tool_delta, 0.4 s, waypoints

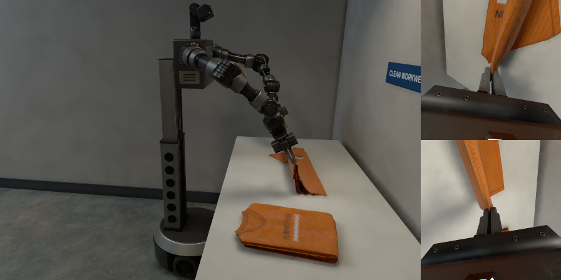R 383 517 1336, 48 88 -7, 87 -48 -13, 4. L 490 517 1954, 48 88 -7, -87 48 13, 6. Base. Camera 684, 0 30 96, 100 1 0

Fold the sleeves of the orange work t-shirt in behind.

R499469511498500500497 L500530511503500500501
